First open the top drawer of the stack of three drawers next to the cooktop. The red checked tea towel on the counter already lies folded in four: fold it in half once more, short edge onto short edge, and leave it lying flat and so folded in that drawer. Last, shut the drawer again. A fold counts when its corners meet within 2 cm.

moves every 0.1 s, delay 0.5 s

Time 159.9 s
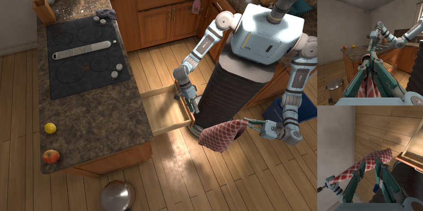C564 R550722352540576449461564566025e547714426 L610710328407501537537500593002e686718363

hold
hold
hold
hold
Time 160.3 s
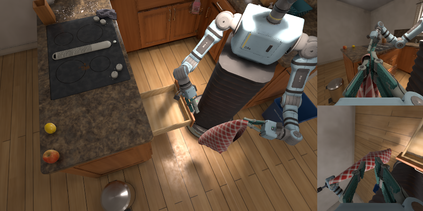C564 R550722352540576449461564566025e547714426 L610710328407501537537500593002e686718363

hold
hold
hold
hold
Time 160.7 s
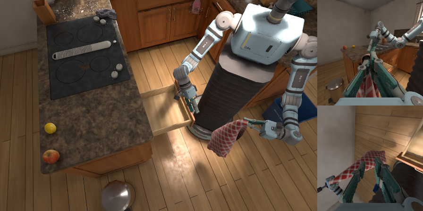C564 R550722352540576449461564566025e547714426 L610710328407501537537500593002e686718363

hold
hold
hold
hold
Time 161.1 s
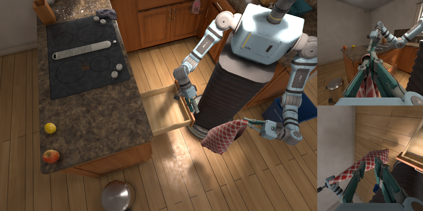C564 R550722352540576449461564566025e547714426 L610710328407501537537500593002e686718363

hold
hold
hold
hold
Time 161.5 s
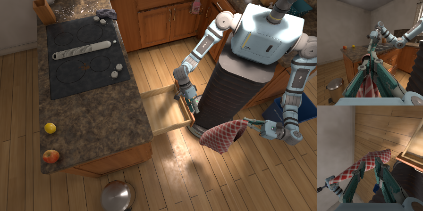C564 R550722352540576449461564566025e547714426 L610710328407501537537500593002e686718363

hold
hold
hold
hold
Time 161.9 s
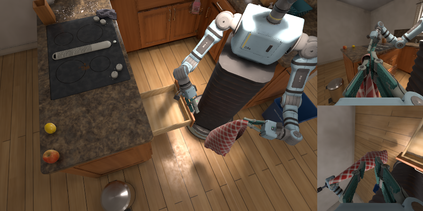C564 R550722352540576449461564566025e547714426 L610710328407501537537500593002e686718363

hold
hold
hold
hold
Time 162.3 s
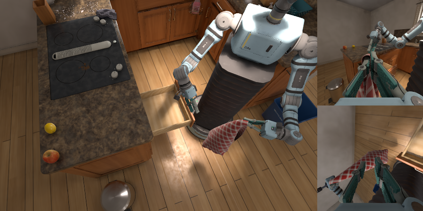C564 R550722352540576449461564566025e547714426 L610710328407501537537500593002e686718363

hold
hold
hold
hold
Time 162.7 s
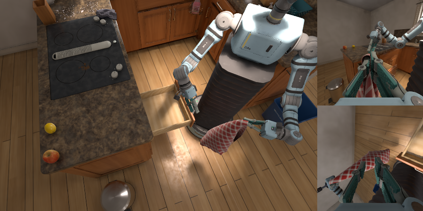C564 R550722352540576449461564566025e547714426 L610710328407501537537500593002e686718363

hold
hold
hold
hold
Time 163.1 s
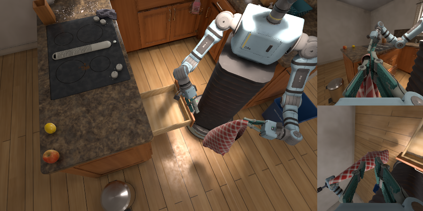C564 R550722352540576449461564566025e547714426 L610710328407501537537500593002e686718363

hold
hold
hold
hold
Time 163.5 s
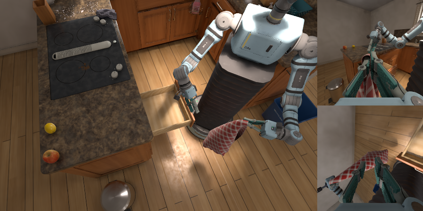C564 R550722352540576449461564566025e547714426 L610710328407501537537500593002e686718363

hold
hold
hold
hold
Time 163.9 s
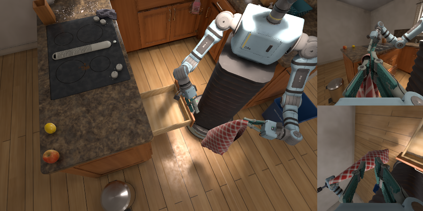C564 R550722352540576449461564566025e547714426 L610710328407501537537500593002e686718363

hold
hold
hold
hold
